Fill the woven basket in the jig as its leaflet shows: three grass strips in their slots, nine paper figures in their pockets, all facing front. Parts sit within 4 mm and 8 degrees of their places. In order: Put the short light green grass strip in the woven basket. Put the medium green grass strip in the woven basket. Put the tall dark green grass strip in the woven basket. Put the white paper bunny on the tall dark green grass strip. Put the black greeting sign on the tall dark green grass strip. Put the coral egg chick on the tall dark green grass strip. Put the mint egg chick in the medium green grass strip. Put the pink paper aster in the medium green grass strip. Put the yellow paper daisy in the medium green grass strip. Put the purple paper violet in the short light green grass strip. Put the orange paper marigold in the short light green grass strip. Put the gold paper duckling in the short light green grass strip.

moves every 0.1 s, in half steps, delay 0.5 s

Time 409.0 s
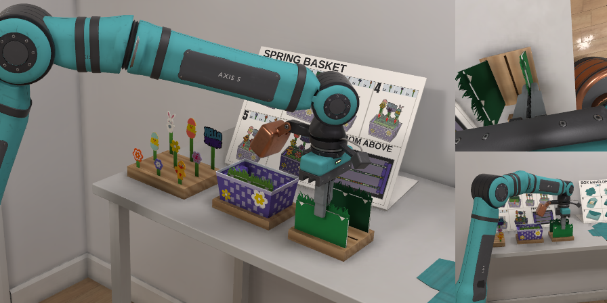C522 R549666576500600501436500423004

R430466588
R420486596
R419494597
R420498599
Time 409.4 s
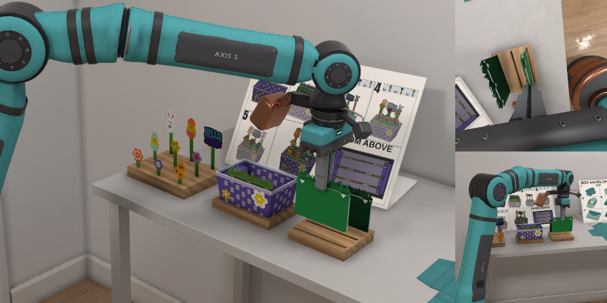C522 R548647578500600501436501423003

R423504593
R433514583
R449522561
R469526535
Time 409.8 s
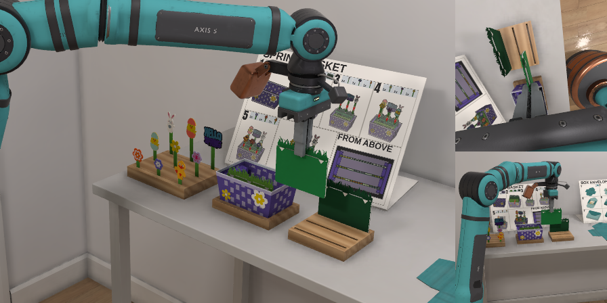C522 R535641594500600500436500423003

R486522514
hold
hold
hold
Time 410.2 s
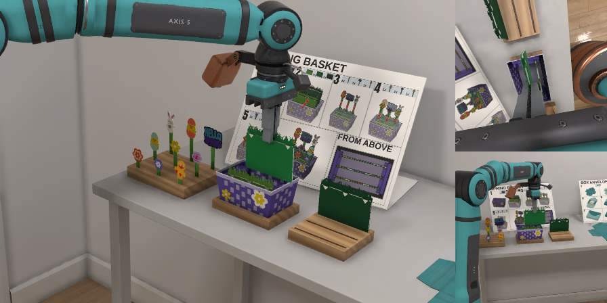C522 R522643611500600500436500423003

R496500498
R496504498
R496510498
R498516497
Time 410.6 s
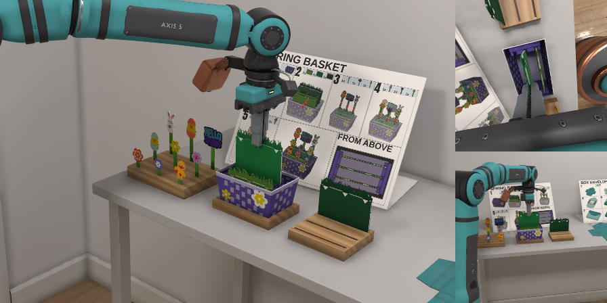C522 R520647614500600501436501423003

R499530498
R499542498499500498500
R498554501
R498560501
R498548501
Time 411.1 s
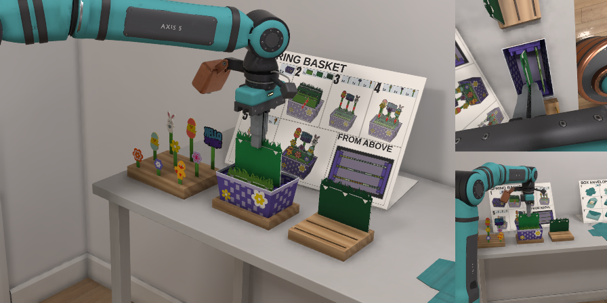C522 R519649614500600501436501423003

R499532498
R497514500
hold
hold
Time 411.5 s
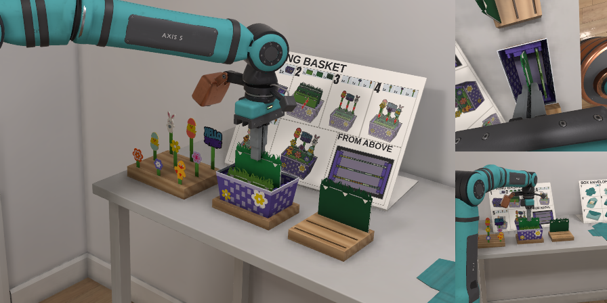C522 R519658614501600500436500423003

hold
R499498498500500500514
R499498498500500500510
hold
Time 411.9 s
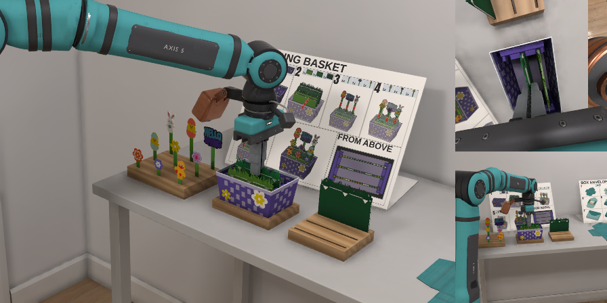C522 R519664615501600500436500423003

hold
R497490500
R497480500
R506466495500500500507
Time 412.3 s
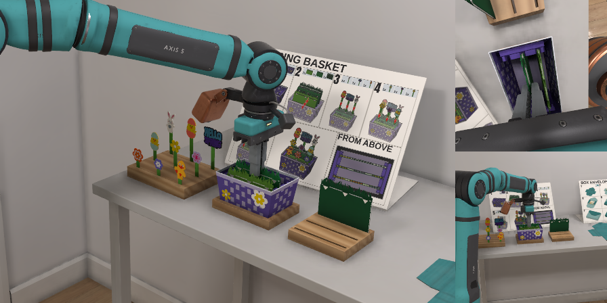C522 R520664615500600500436500423017

R522452486
R547452473
R576466458
R596482450
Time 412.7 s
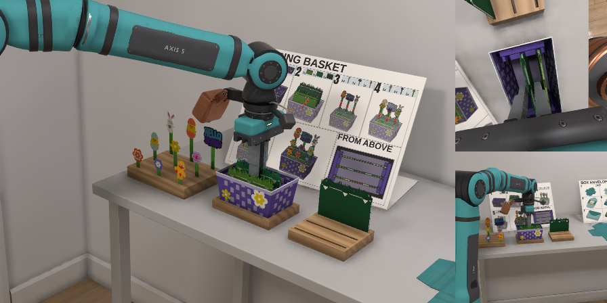C522 R520663615500600500436500423013

R604488444
R604488444
R604488444
R600496447
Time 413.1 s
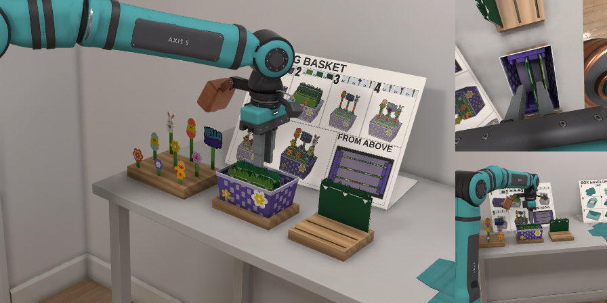C522 R526656611500600500436500423020

R593508450
R570528460
R538552478
R511558491
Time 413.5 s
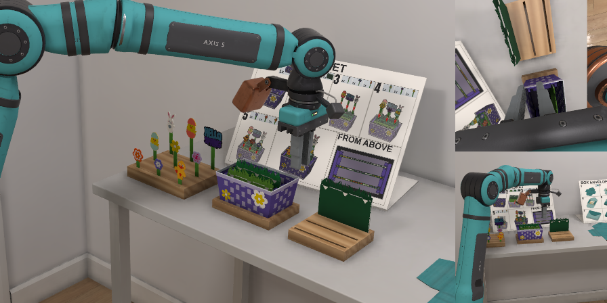C522 R545653601500600500436500423020

R499546498
R497528500
hold
hold
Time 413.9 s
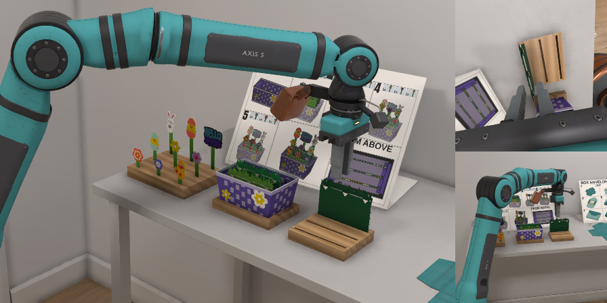C522 R562657593500600500436500423020

hold
R498496497502500499480
hold
hold
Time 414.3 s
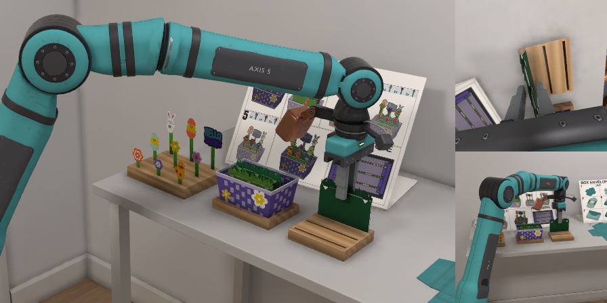C522 R563665592500600500436500423020

R497498500
R498496501
R498486501
R497472500
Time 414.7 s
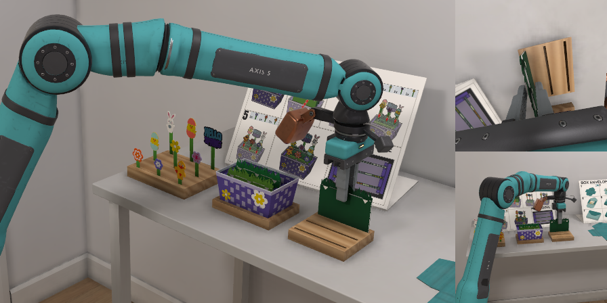C522 R563666592500600500436500423004

R497444500
R497418500
R489398506
R474394515
R444418536
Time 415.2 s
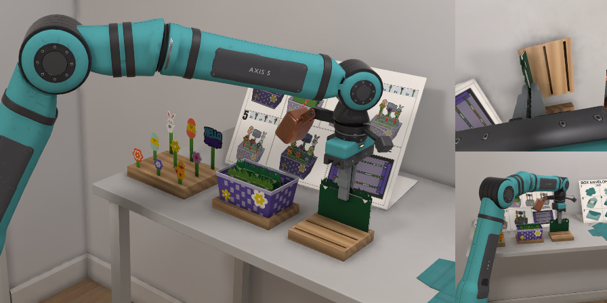C522 R563665592500600500436500423003

R418450551
R403480564
R398492567
R396496569
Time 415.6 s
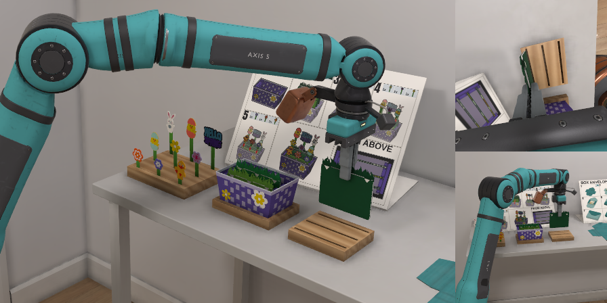C522 R562650593501600500436501423003

R399498566
R407502560
R421510552
R446516535
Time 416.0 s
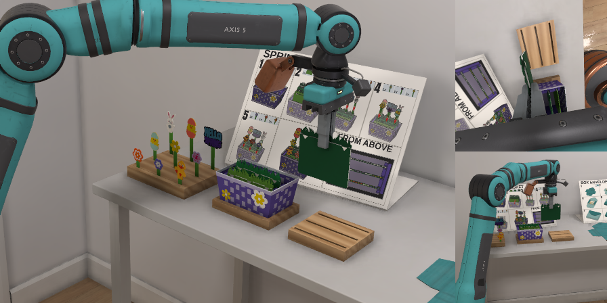C522 R547641603501600500436500423003

R471520518
R488514504
hold
hold
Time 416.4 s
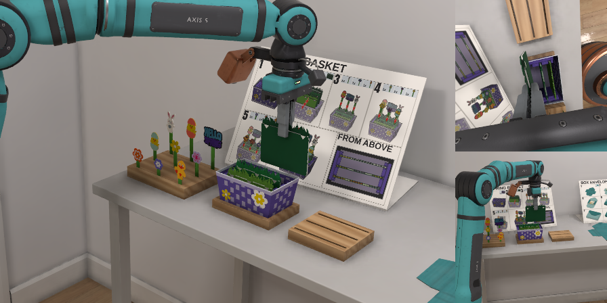C522 R529642616501600500436500423003

hold
hold
R499506498
R499514498
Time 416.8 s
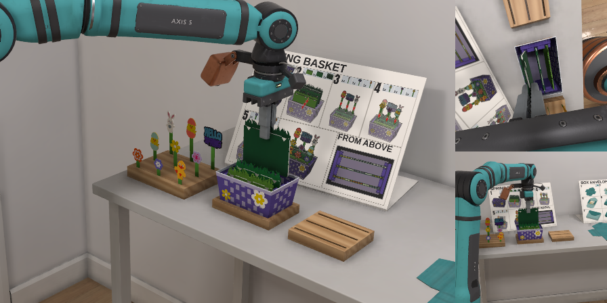C522 R524645619501600500436500423003

R499524498
R497530500
R497538500
R497546500
R499554498
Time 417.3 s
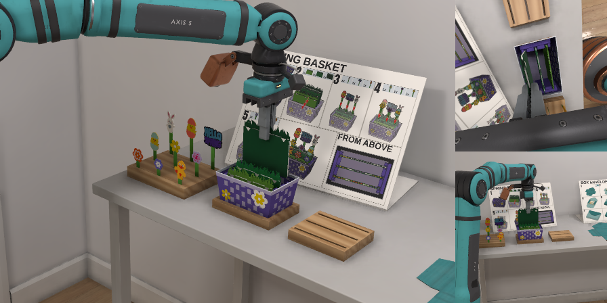C522 R524646619500600500436500423003

R499558498
R499548498
R497532500
hold
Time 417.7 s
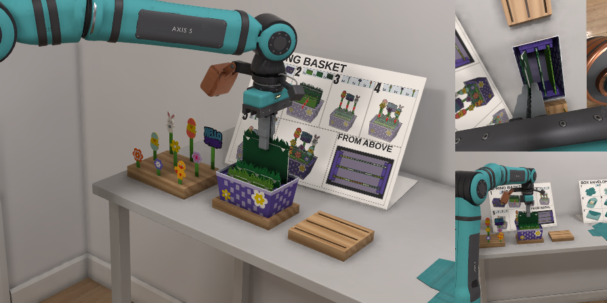C522 R524653619501600500436500423003

R497504500
hold
hold
R499498498500500500514
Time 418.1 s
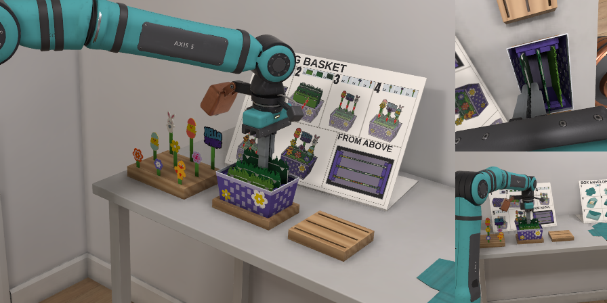C522 R524663619501600500436500423003

R499498498500500500510
hold
hold
hold
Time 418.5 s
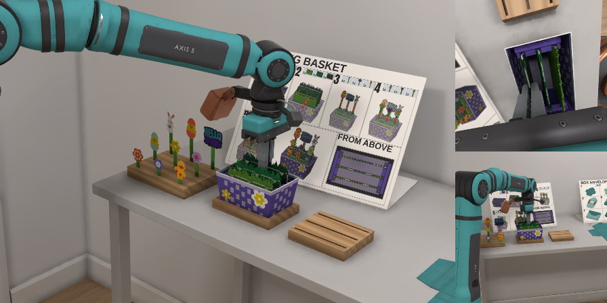C522 R524664619500600500436500423003

hold
R497492500
R497480500
R497460500
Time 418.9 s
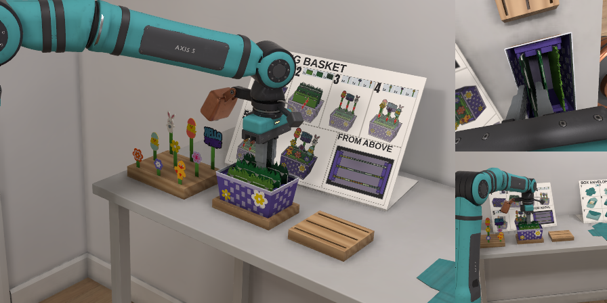C522 R524665619500600500436500423013

R496436501
R478424514
R452428535
R428444557
R415462570
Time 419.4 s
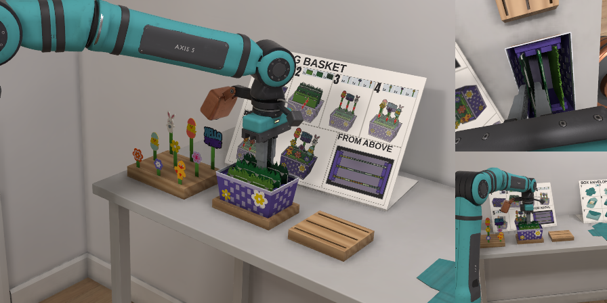C522 R524663620500600500436500423013

R410478576500500500507
R411484580
R413488584501500502500
R414492585
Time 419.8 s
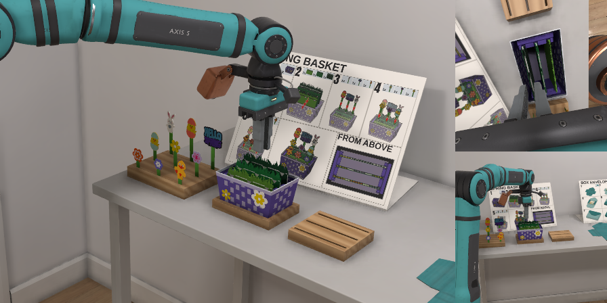C522 R518650624500600500436500423013

R416494587
R417494588
R417494588
R417498588
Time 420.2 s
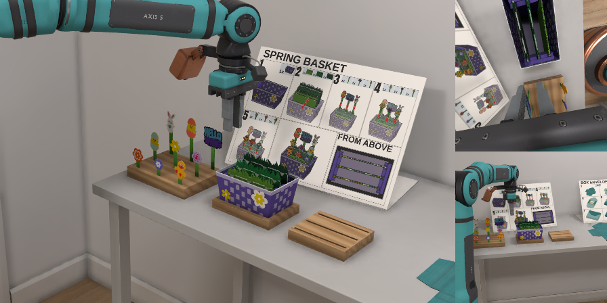C522 R502646639501600499436500423020

R422506582
R431520574
R448540554
R471560531
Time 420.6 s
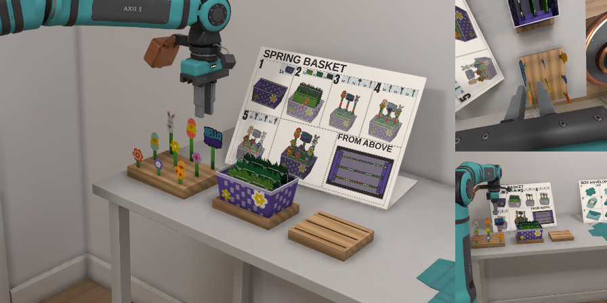C522 R487645656500600499436500423020

R489562509
R497550500
R498528497
R497512500
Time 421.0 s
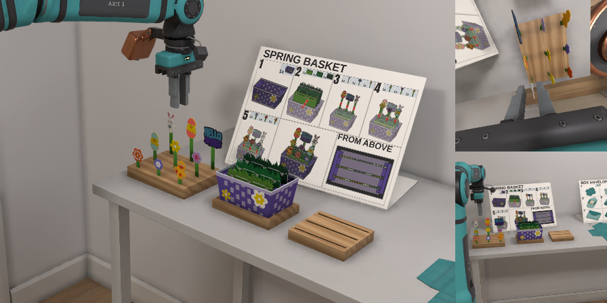C522 R473647671501600499436500423020

hold
hold
hold
R498496497500500500480
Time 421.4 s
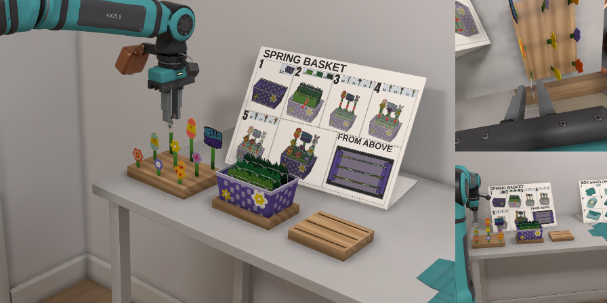C522 R471658673500600500436500423020

hold
hold
hold
R497496500
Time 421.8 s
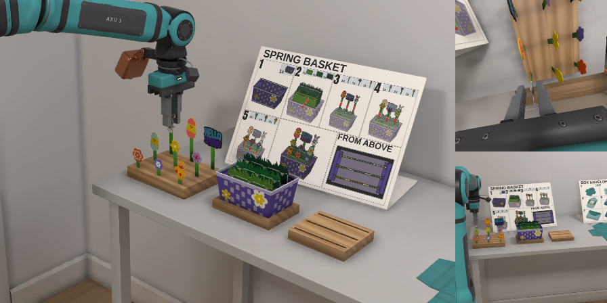C522 R471659673500600500436500423020

R499486498
R499472498
R499448498
R497424500
R497402500
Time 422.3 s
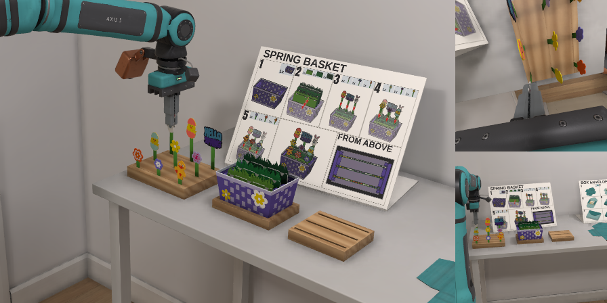C522 R471659673500600500436500423001

R497388500
R501382494
R509386485
R534414463
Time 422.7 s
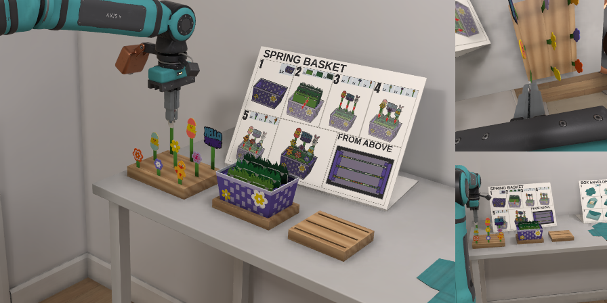C522 R471653673500600500436500423001

R559448439
R577478419
R582492413
R583496412
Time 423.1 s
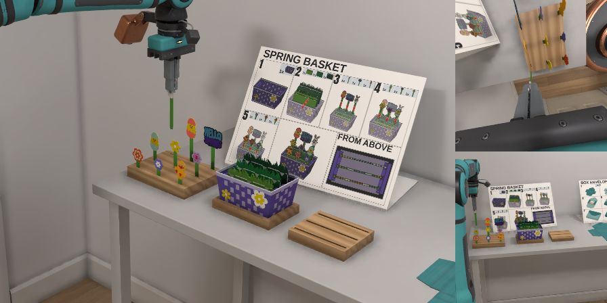C522 R471632673500600500436500423001

R583498412
R583498412
R583500412
R583500412
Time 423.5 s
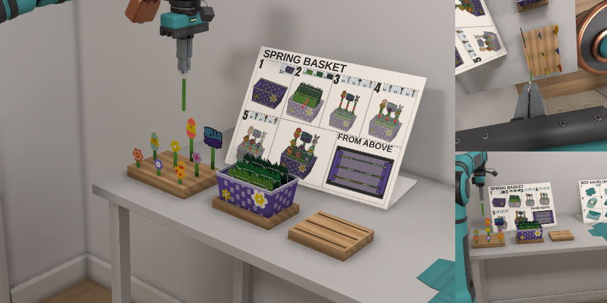C522 R482623661499600500436500423001

R582500410
R582498410
R582500410
R583502412
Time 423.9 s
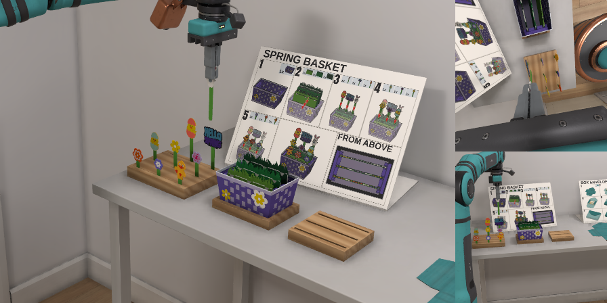C522 R498623645499600501436500423001

R580506414
R567522427
R552536444
R530540467
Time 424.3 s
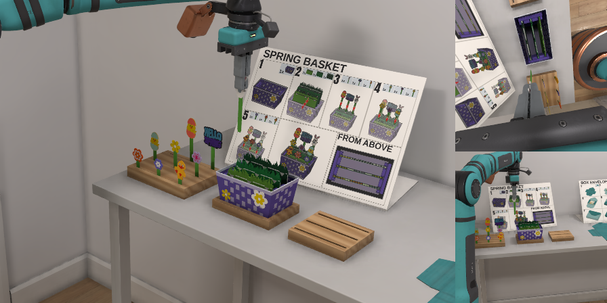C522 R514623628499600501436500423001

R512532483
R501518494
R498506497
hold
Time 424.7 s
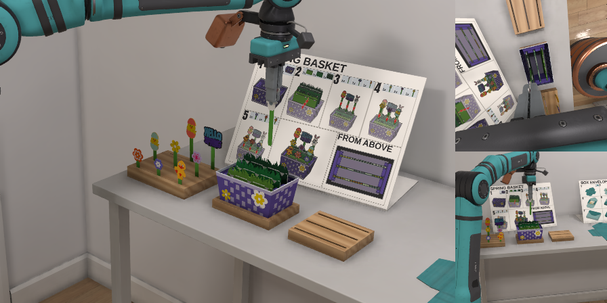C522 R528626614499600500436500423001

hold
R502504503
R506510508
R507516509
